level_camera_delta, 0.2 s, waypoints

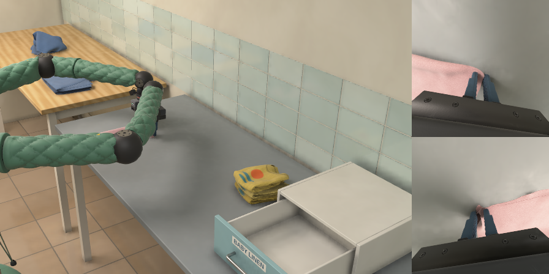R -235 1007 2027, -8 100 2, -84 -6 -53, 16. L -280 1007 2131, -2 100 -7, 85 6 53, 14. Base. Camera 1020, 0 45 89, 100 -1 0

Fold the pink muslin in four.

R498502499499500500498 L498501499500500500497 B500500500
